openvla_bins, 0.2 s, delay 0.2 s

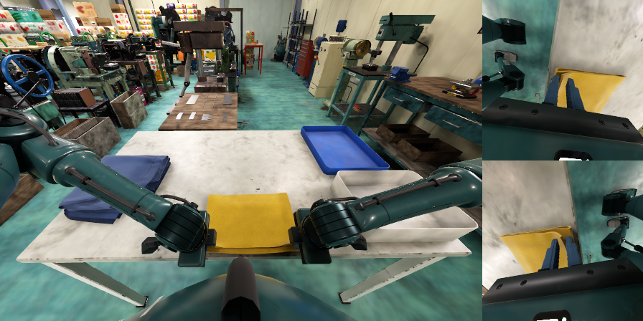R 158 226 449, 0 56 83, 1 83 -56, 15. L -103 230 444, 0 57 82, -1 -82 57, 15. Base. Head 0 40. Camera 505, 0 -77 -64

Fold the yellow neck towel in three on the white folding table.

129 123 124 123 128 128 41 128 123 124 124 128 128 43 128 128 128 128 128
